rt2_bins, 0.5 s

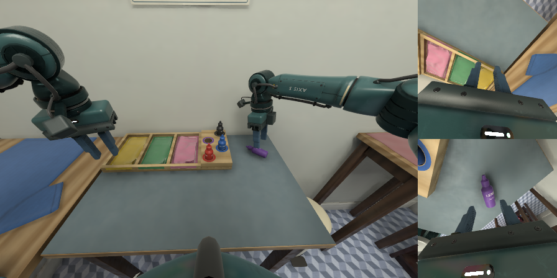R 531 -194 72, -13 -16 -98, 78 -62 0, 55. L 369 254 163, 10 0 -99, -30 95 -3, 29. Base. Head 0 37. Camera 116 0 395, 80 0 -60, 0 -100 0

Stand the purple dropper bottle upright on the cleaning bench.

0 131 127 122 125 130 131 127 128 128 128 128 128 128 188 128 128 128 128 128
